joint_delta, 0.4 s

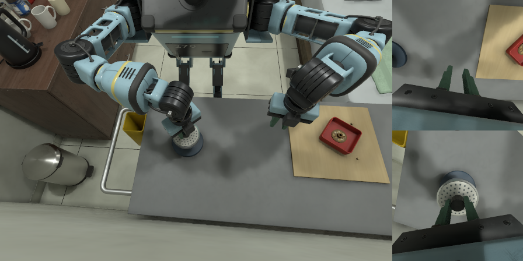R joints 139 14 -96 88 106 -88 32, 515 -20 103, 0 1 -100, -64 76 0, 29. L joints 142 50 -89 100 -74 104 -140, 506 275 172, 0 0 -100, 21 98 0, 25. Torso joints 327. Base. Camera 763 59 709, -39 -6 -92, -5 100 -5

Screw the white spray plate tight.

R501500495502503504600471 B500500500
